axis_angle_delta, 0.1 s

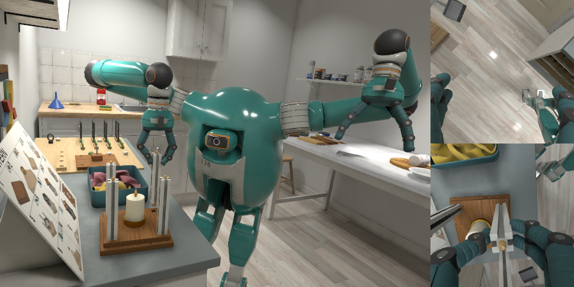R 410 -89 197, -1 1 -100, -70 72 2, 18, tips 0 -18 145, 12 17 146, -12 18 146. L 325 453 338, 30 0 -95, 0 -100 0, 126, tips 0 75 145, 12 -74 147, -12 -74 147. Base. Camera 1094 359 451, -90 -36 -23, -39 92 10

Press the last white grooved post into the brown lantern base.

right position: 0.0 0.0 -0.2; rotation: 0.04 -0.18 -0.98 2.7; gripper: 0.3; thumb: 0.0 1.6 -0.7; index: 0.0 -1.2 -0.5; middle: 0.0 -1.4 -0.5
left position: 0.0 0.0 0.0
base: 0.0 0.0 0.0
